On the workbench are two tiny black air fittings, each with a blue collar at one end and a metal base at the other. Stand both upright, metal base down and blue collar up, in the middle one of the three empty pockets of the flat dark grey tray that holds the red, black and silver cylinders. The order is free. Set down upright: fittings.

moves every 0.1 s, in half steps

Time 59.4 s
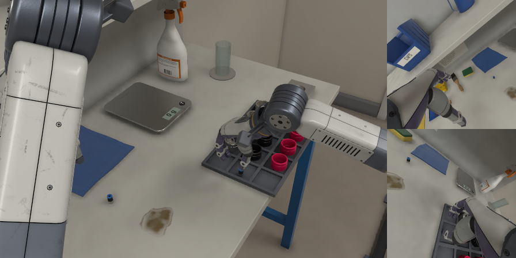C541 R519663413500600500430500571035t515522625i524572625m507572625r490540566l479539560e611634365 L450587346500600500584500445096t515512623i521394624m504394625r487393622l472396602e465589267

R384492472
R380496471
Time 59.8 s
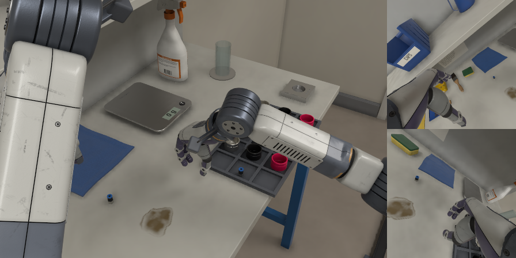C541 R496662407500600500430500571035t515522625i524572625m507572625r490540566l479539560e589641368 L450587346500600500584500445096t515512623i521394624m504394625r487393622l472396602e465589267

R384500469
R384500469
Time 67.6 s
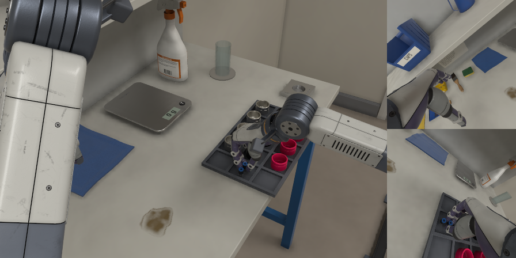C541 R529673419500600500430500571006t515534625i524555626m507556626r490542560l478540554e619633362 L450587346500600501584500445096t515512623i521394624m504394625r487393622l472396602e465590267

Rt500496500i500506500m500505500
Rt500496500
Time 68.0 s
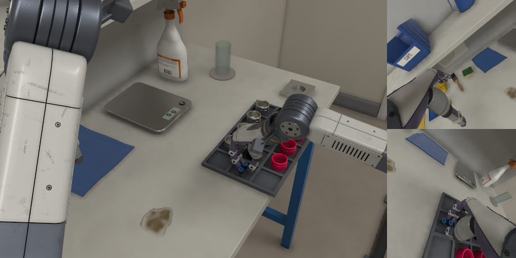C541 R529673419500600500430500571015t515531625i524561626m507561626r490542561l478540555e619633362 L450587346500600501584500445096t515512623i521394624m504394625r487393622l472396602e465590267

Rr500498504
Rl501499503
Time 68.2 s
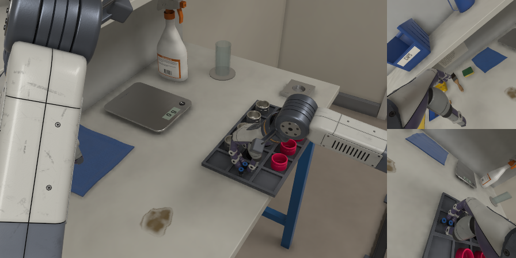C541 R529673419500600500430500571014t515532625i524561626m507562625r490540563l479539558e619633362 L450587346500600501584500445096t515512623i521394624m504394625r487393622l472396602e465590267

Rr500500502l500500502
Rr500500502
Rl500500501
hold
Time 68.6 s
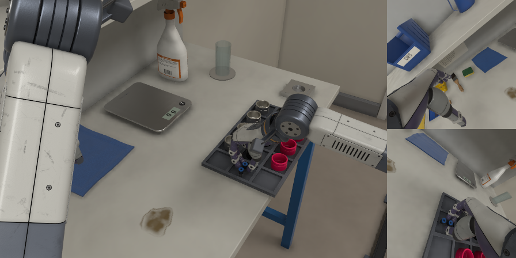C541 R529673419500600500430500571014t515532625i524561626m507562625r490540565l479539559e619633362 L450587346500600501584500445096t515512623i521394624m504394625r487393622l472396602e465589267

R500494500
R500484500
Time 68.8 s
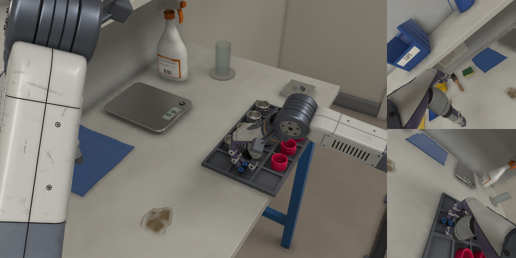C541 R529672419500600500430500571014t515532625i524561626m507562625r490540566l479539559e619633362 L450587346500600501584500445096t515512623i521394624m504394625r487393622l472396602e465590267

R500470500t500489500i500512500m500511500
R500458500t500477500i500521500m500522500
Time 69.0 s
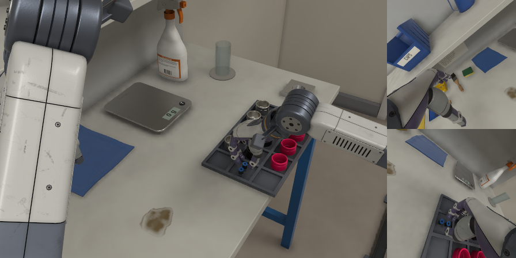C541 R529669419500600500430500571026t515526625i524568626m507568625r490540566l479539559e619632362 L450587346500600500584500445096t515512623i521394624m504394625r487393622l472396602e465590267

R501442496i500521500m500520500
R502426488
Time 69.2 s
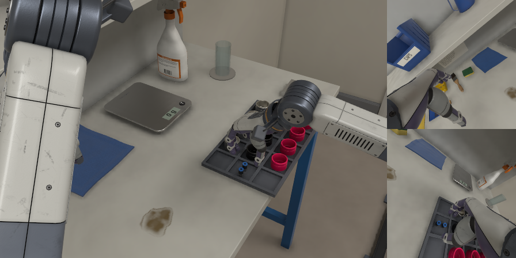C541 R529663418500600500430500571055t515512625i524582626m507583625r490540566l479539559e619629363 L450587346500600500584500445096t515512623i521394624m504394625r487393622l472396602e465590267

R504420475
R508422458
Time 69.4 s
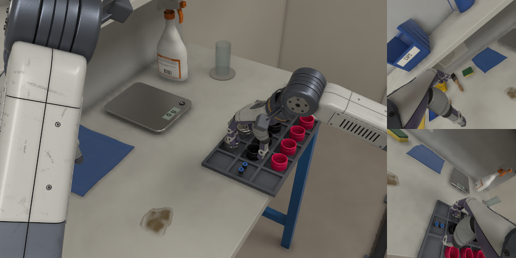C541 R530655416500600500430500571060t515509625i524584626m507584625r490540566l479539559e620626364 L450587346500600500584500445096t515512623i521394624m504394625r487393622l472396602e465590267

R510440452
R508458458
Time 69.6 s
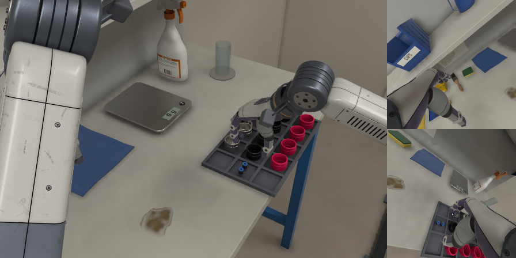C541 R531649411500600501430499571060t515509625i524585626m507584625r490540566l479539559e621625363 L450587345500600501584500445096t515512623i521394624m504394625r487393622l472396602e465590267

R505476471
hold
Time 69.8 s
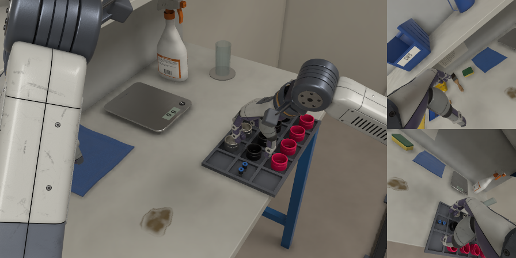C541 R531647408500600501430499571060t515509625i524585626m507584625r490540566l479539559e622626363 L450587346500600501584500445096t515512623i521394624m504394625r487393622l472396602e465590267

hold
hold
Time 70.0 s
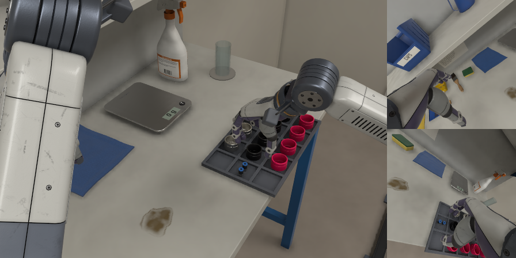C541 R531647408500600500430500571060t515509625i524585626m507584625r490540566l479539559e622626363 L450587346500600500584500445096t515512623i521394624m504394625r487393622l472396602e465590267

R500500500
hold
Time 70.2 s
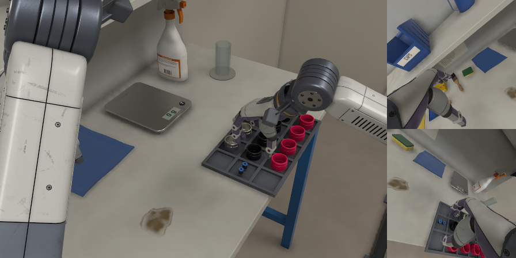C541 R531647408500600500430500571060t515509625i524585626m507584625r490540566l479539559e622626363 L450587346500600501584500445096t515512623i521394624m504394625r487393622l472396602e465590267

hold
hold
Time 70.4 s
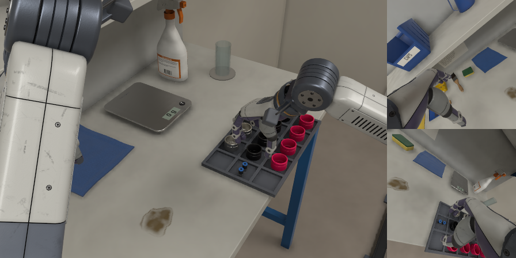C541 R531647408500600500430500571060t515509625i524585626m507584625r490540566l479539559e622626363 L450587346500600501584500445096t515512623i521394624m504394625r487393622l472396602e465589267

hold
hold
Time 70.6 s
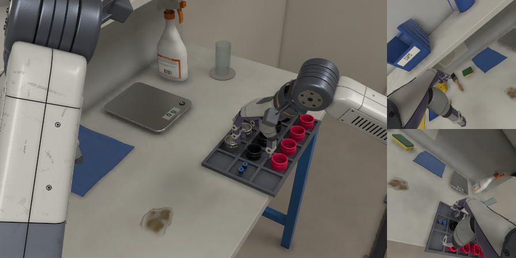C541 R531647408500600500430500571060t515509625i524585626m507584625r490540566l479539559e622626363 L450587346500600501584500445096t515512623i521394624m504394625r487393622l472396602e465589267

done
